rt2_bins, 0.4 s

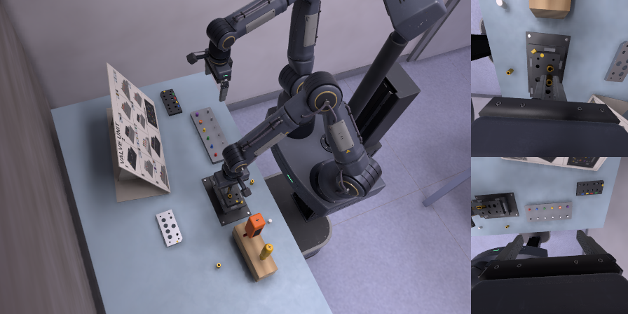R 358 -266 321, 0 0 -100, 0 -100 0, 110. L 416 21 113, 0 0 -100, 100 -2 0, 13. Base. Camera 773 490 1349, -30 -40 -86, -90 42 12

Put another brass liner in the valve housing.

0 128 128 128 128 128 128 0 128 128 124 129 127 128 239 128 128 128
